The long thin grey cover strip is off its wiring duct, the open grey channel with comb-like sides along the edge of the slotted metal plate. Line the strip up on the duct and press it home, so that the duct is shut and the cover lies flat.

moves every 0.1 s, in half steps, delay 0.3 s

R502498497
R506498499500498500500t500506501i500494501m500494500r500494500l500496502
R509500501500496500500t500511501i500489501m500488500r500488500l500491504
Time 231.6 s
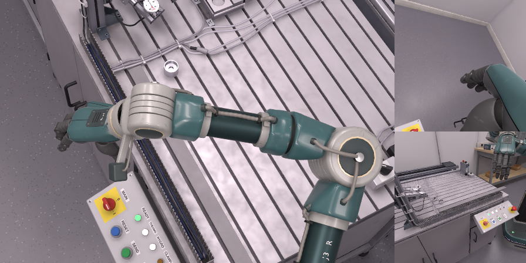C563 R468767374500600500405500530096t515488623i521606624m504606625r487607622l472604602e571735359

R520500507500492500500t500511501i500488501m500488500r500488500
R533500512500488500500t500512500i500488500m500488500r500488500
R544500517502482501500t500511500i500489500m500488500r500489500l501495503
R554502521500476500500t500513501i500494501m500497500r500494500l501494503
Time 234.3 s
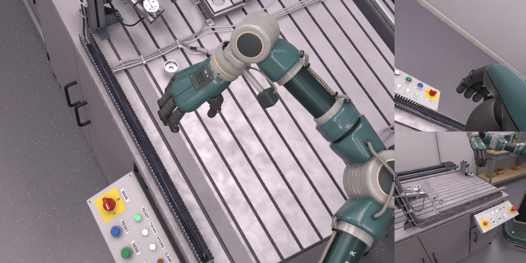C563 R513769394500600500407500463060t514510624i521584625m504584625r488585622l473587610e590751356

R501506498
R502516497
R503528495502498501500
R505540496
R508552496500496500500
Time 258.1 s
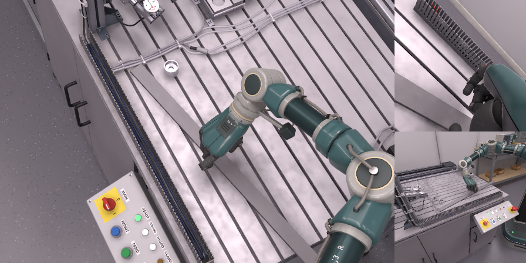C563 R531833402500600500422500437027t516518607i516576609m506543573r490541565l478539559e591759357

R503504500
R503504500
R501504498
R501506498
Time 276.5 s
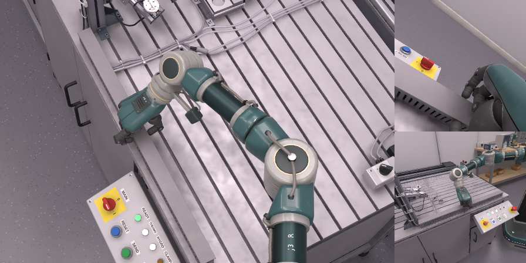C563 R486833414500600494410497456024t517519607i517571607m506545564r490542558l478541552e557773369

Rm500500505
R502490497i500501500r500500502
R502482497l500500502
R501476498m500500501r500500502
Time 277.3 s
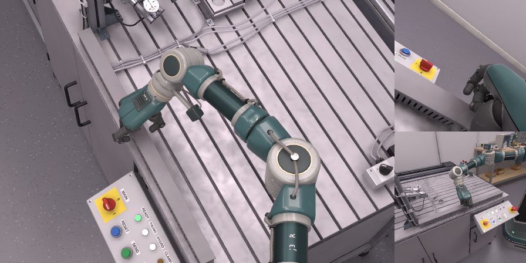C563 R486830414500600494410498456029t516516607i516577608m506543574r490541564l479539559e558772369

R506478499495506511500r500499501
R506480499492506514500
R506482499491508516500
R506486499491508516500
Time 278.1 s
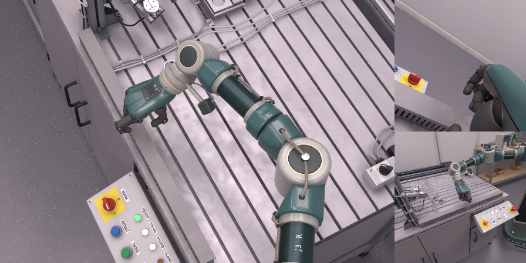C563 R487822415483598486409479464029t516516607i516577608m506543574r490540566l479539559e563770368

hold
R502496497498502503500
R501498496499500502500
hold
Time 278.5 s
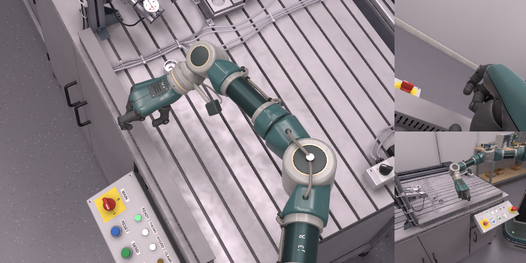C563 R487821415475595483409471469029t516516607i516577608m506543574r490540566l479539559e565770367

hold
hold
Rt513507503i499508504m500500506r500500501
Rt538525502i501530507m498511531r499500517l500499506
Rt551546491i504548501m497554551r496527549l496508530
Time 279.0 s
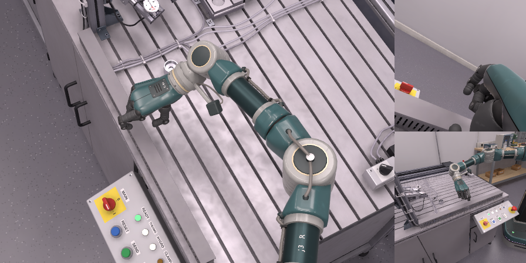C563 R487821415475595482410470469029t516516607i516577608m506543574r490540566l479539559e565770367

Rt540561475i509550489m498597529r493579547l487542544
Rt510563466i508533487m500598495r493598517l480577523
Rt489546473i507516489r496575487l482571499
Rt486524485i503506495m501513491l494539487
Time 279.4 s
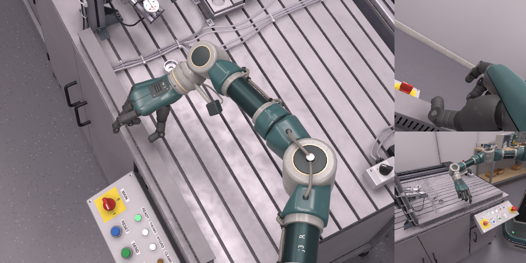C563 R487821415475595482410470469036t569557602i520624611m503592627r487565615l476547590e565770367

Rt491505499i498493507m500493506r500510492l500514490
Rt495487510i491463524m499455521r501482511l502498502
Rt489472514i491430528m500413501r504430513l507462513
Rt477459509i495424516m502408464r507404480l515426496
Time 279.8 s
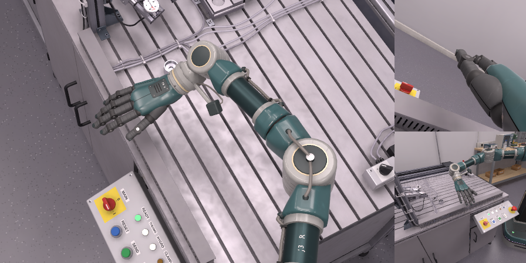C563 R487821415475595482410470469028t560601575i526640600m504648607r483639603l459616592e565770367

Rt469456496i500443502m503441454r506425454l515429468
Rr504468453l506460457
Rt486485495i500495499m501497491r501495477l504490472
Rt494495498i500497499m500499494r500500492l504500493
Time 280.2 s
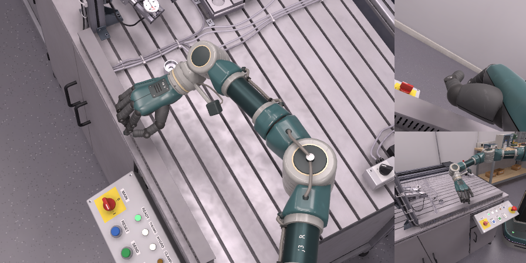C563 R487821415475595482410470469000t537563587i517558627m506546588r489545591l472548589e565770367

Rt498498499m500500495r500500497l501500497
R502502497t498498499i500498499m500500496
R505508496t498498499i500498499
R505514496
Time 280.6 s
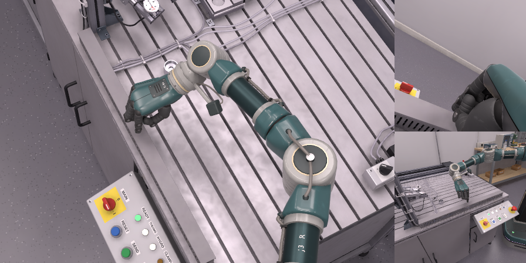C563 R487821415475595482410470469000t523546582i517550625m506543576r490540567l477538562e565770367

R502514497i500497499
R501514496i501497499
R501510496
R502508497i500499500
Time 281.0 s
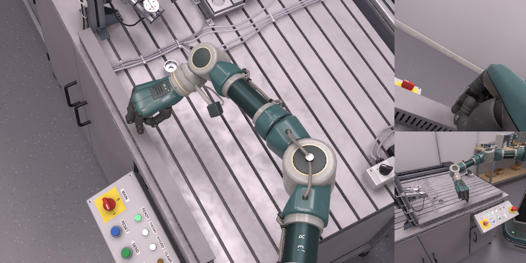C563 R487823415475595482410470469000t521544581i517548624m506543575r490540566l477538560e565770367

R501506498
R500506497
R500506497i500501501
R501506496
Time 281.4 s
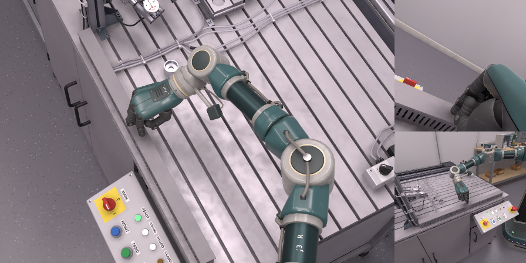C563 R487825415475595482410470469000t521544581i518546624m506543575r490540566l477538560e565771367

R502506497i500502501
R501508496
R501512496i499502501
R501514496
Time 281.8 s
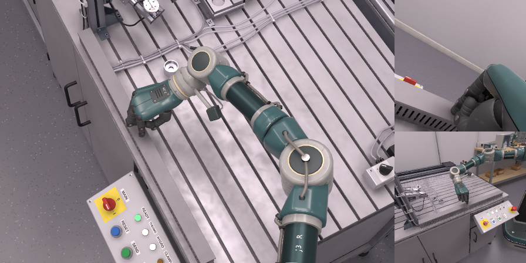C563 R487826415474595482410470470000t521544581i518547624m506543575r490540566l477538560e564771368

R501516496
R500520497i499503501
R498522496
hold
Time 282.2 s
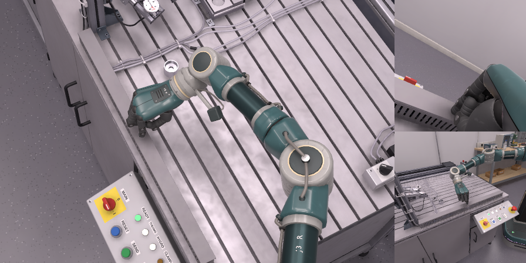C563 R488827415474595482410469470000t521544581i517547624m506543575r490540566l477538560e564771368

hold
R496526495
R496528495
R496530495
R496534495
R495536497
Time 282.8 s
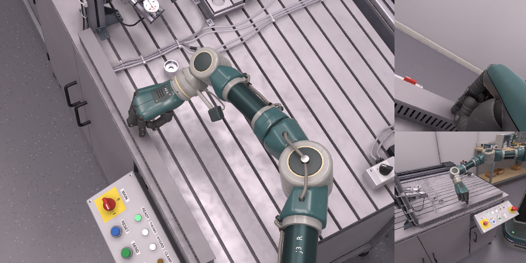C563 R488827415473595482410468470000t521544581i517548624m506543575r490540566l477538560e564772368

R493540495
R493542495
R496544495
R496546495i499504501
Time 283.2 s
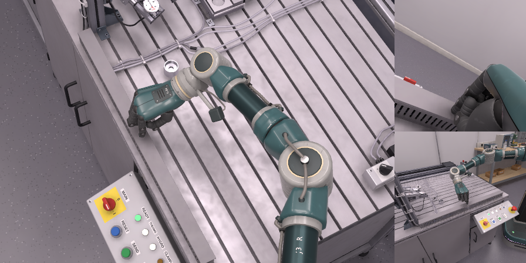C563 R488827415472594482410468470000t521544581i517548624m506543575r490540566l477538560e563772368

hold
Ri499504501
Ri499505502
hold
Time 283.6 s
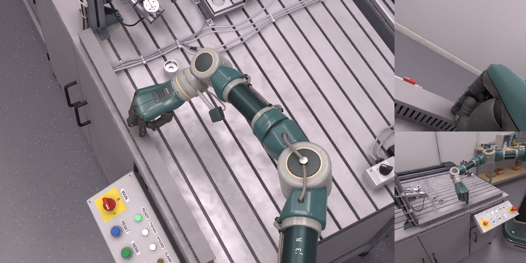C563 R488827415472594482410467470000t521544581i517547624m506543575r490540566l477538560e563772368

R496538495
R496532495i499504501
R495524494
R495514494
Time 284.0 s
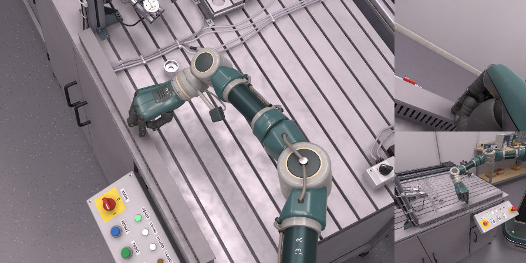C563 R488827415472594482410467470000t521544581i517548625m506543575r490540566l477538560e563772368

R496506495i499505502
R496498495
R496490495i499505501
R496482495i500501500
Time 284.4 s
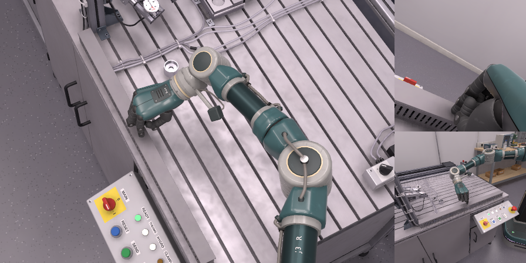C563 R487826415474595482410469470000t521544581i517548624m506543575r490540566l477538560e564772368

R501482496504498498500i500499500
R501488496506496495500
R499494494510494490500i500501500
R497494493512492484500i500499500
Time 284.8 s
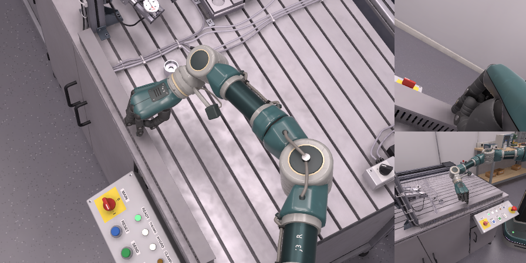C563 R487824415475595483410471469000t521544581i517548625m506543575r490540566l477538560e565771368

R497492493516490482500
R497492493516488482500i500499500
R497492493516490482500
R496494495514490483500
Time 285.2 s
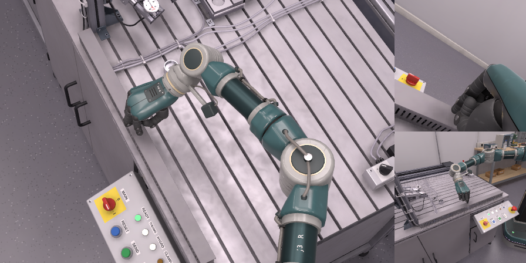C563 R487823414486598489409483462000t521544581i517549625m506543575r490540566l477538560e564770368

R498494496512492487500
R501496496507494490500
R501498496503498495500
hold
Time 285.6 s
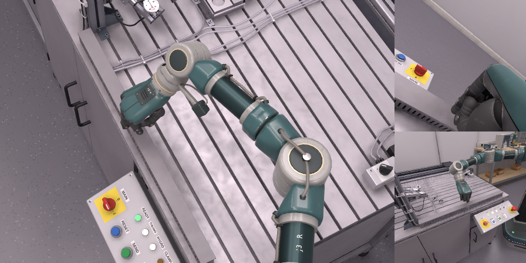C563 R486822414498600498411497455000t521544581i517548625m506543575r490540566l477538560e561771368

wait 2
Rt500500502i500503501
R502498497t499498518i498517504
Rt496481538i497538504l501500500
Rt495458541i498548500
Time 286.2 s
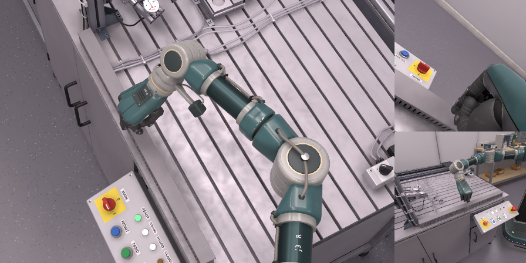C563 R486822414500600500411500454000t521544581i517548625m506543575r490540566l477538560e561771368

Rt495448525i500541496
hold
Rt499480498l501501500
Ri500503499
